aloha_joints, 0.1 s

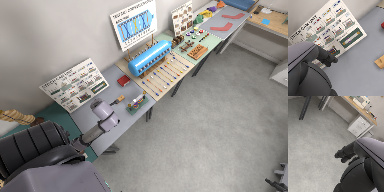R joints -8 59 125 41 -69 32, 455 -425 329, 0 0 -100, 100 0 0, 96, tips 15 -12 123, 26 105 124, 5 106 125, -16 106 122, -40 102 103. L joints -30 15 140 -26 -113 87, 206 411 255, -2 1 -100, 1 -100 -1, 96, tips 15 12 123, 26 -104 125, 5 -106 126, -11 -40 66, -27 -38 59. Torso joints 802. Base. Head 45 62. Camera 205 45 916, 33 33 -88, 71 -71 0
[-0.517, 0.257, 2.438, -0.461, -1.974, 1.517, 1.00, 0.015, 0.012, 0.123, 0.026, -0.104, 0.125, 0.005, -0.106, 0.126, -0.011, -0.040, 0.066, -0.027, -0.038, 0.059, -0.137, 1.022, 2.181, 0.708, -1.196, 0.553, 1.00, 0.015, -0.012, 0.123, 0.026, 0.105, 0.124, 0.005, 0.106, 0.125, -0.016, 0.106, 0.122, -0.040, 0.102, 0.103, 0.802, 0.000, 0.000, 0.000, 0.786, 1.083]

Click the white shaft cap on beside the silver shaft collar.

done
